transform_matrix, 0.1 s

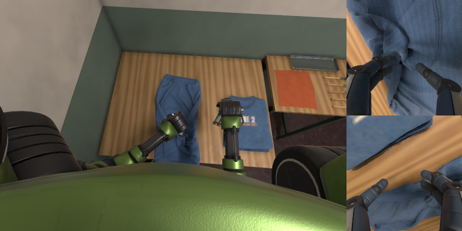R 402 -228 153, -5 4 -100, -94 35 6, 62, tips 0 -40 146, 12 39 147, -12 39 147. L 316 6 93, 0 -25 -97, 28 93 -24, 42, tips 0 30 146, 12 -29 147, -12 -29 147. Base. Camera 86 3 976, 35 3 -94, 7 -100 0
right matrix: -0.348 -0.936 -0.054 0.402 -0.937 0.347 0.035 -0.228 -0.014 0.063 -0.998 0.153; gripper: 0.062; thumb: 0.000 -0.040 0.146; index: 0.012 0.039 0.147; middle: -0.012 0.039 0.147
left matrix: -0.960 0.280 0.001 0.316 0.271 0.929 -0.252 0.006 -0.072 -0.242 -0.968 0.093; gripper: 0.042; thumb: 0.000 0.030 0.146; index: 0.012 -0.029 0.147; middle: -0.012 -0.029 0.147
base: 0.000 0.000 0.000

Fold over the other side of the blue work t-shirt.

right gripper: 0.063; index: 0.012 0.040 0.147
left matrix: -0.966 0.258 -0.002 0.314 0.250 0.934 -0.254 0.004 -0.064 -0.246 -0.967 0.091; gripper: 0.041; index: 0.012 -0.029 0.146
